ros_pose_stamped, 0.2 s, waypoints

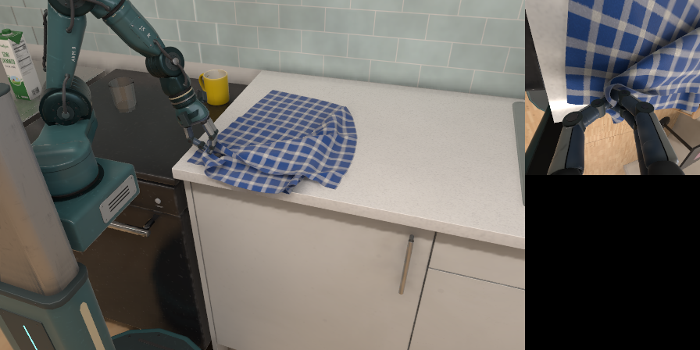R 335 -179 101, 5 -34 -94, 13 -93 34, 0, tips 0 -6 120, 10 -1 121, -10 1 123. Camera -503 -665 699, 75 31 -58, 36 -93 -4
pose: {position: {x: 0.3349, y: -0.1794, z: 0.1011}, orientation: {x: 0.982, y: 0.069, z: 0.013, w: 0.173}}
gripper: {position: 0.0000}
thumb: {thumb_x: 0.0000, thumb_y: -0.0064, thumb_z: 0.1205}
index: {index_x: 0.0097, index_y: -0.0013, index_z: 0.1210}
middle: {middle_x: -0.0097, middle_y: 0.0010, middle_z: 0.1229}

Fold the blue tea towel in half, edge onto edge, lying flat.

pose: {position: {x: 0.3370, y: -0.1739, z: 0.1018}, orientation: {x: 0.980, y: 0.078, z: 0.014, w: 0.181}}
thumb: {thumb_x: 0.0000, thumb_y: 0.0176, thumb_z: 0.1045}
index: {index_x: 0.0097, index_y: -0.0188, index_z: 0.1096}
middle: {middle_x: -0.0097, middle_y: -0.0203, middle_z: 0.1095}
